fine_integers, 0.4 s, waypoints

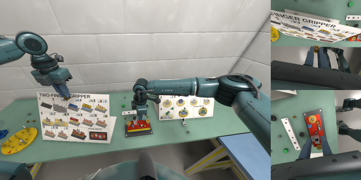R 437 11 151, 0 0 -100, -98 -21 0, 28. L 393 349 329, 0 0 -100, -1 -100 0, 12. Base. Head 5 38. Camera 115 8 594, 78 7 -62, 9 -100 0
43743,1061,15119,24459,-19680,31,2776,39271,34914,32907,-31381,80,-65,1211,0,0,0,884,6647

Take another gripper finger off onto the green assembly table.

43261,2879,15088,24492,-19702,0,2776,39263,34901,32901,-31381,80,-63,20,6,11,-1,879,6646
